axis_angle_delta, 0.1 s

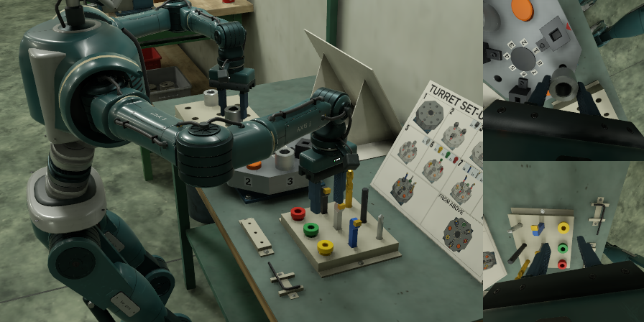R 429 -401 152, 0 0 -100, -97 -25 0, 50. L 392 63 169, 0 0 -100, -70 72 0, 48. Base. Camera -49 -1307 798, 28 84 -47, 94 -34 -4

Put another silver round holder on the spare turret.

right position: 0.0 0.0 0.0
left position: 0.0 -0.2 -0.8; rotation: -0.90 -0.38 0.20 0.3; gripper: 3.7
base: 0.0 0.0 0.0
